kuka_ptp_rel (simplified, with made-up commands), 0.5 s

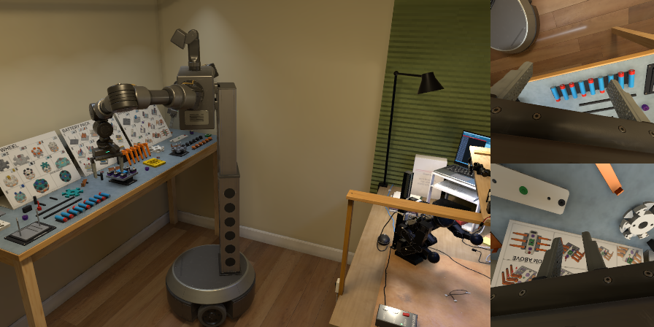R joints 91 110 -115 103 -51 -3 79, 248 -671 135, 26 1 -96, -2 100 0, 30. L joints 107 52 -124 116 -67 1 93, 450 370 204, 0 0 -100, 85 53 0, 110. Torso joints 886. Base. Camera -3 2101 900, -9 -93 -36, -100 10 0

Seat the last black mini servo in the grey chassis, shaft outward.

R: PTP_REL {A1 2.92, A2 4.80, A3 -0.72, A4 -16.99, A5 -0.47, A6 -0.63, A7 21.72}
L: PTP_REL {A1 0.19, A2 0.01, A3 0.05, A4 0.09, A5 -0.14, A6 0.15, A7 0.09}
SET_torso({t1 -1.4})
